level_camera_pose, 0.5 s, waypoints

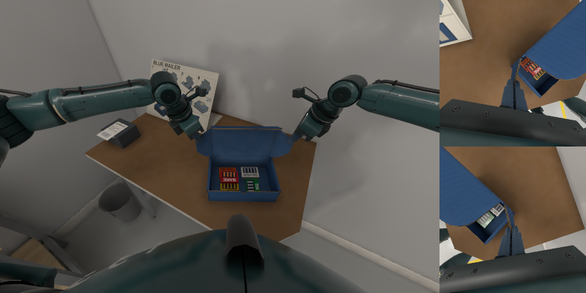R 239 377 399, -25 94 22, 59 -3 81, 2. L -73 376 405, 25 95 20, 56 3 -83, 2. Base. Camera 575, 0 71 70, 100 0 0
R560594350475594522559497581002 L482594351525595520556503417002 B500500500

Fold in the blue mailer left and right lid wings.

R552596342492591540596497526000 L489595344508591540596504471000
